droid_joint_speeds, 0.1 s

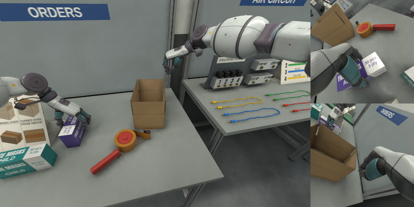R joints 136 29 -112 62 -35 48 113, 959 -90 257, 21 13 -97, 22 96 17, 0, tips 21 55 152, 30 66 154, 6 61 153. L joints 138 69 -122 95 -60 60 114, 673 430 81, -3 17 -98, -17 97 18, 87, tips 21 -5 154, 30 -112 154, 6 -112 154. Torso joints 381. Base. Head 0 38. Camera 239 0 564, 79 0 -62, 0 -100 0

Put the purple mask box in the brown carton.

[0.00, 0.00, 0.00, 0.00, 0.00, 0.00, 0.00, 1.00, 0.000, 0.000, 0.000, 0.000, 0.000, 0.000, 0.000, 0.000, 0.000, 0.00, 0.00, 0.00, 0.00, 0.00, 0.00, 0.00, 0.27, 0.000, 0.000, 0.000, 0.000, 0.029, 0.000, 0.000, 0.012, 0.000, 0.000, 0.000, 0.000, 0.00, 0.00, 0.00]
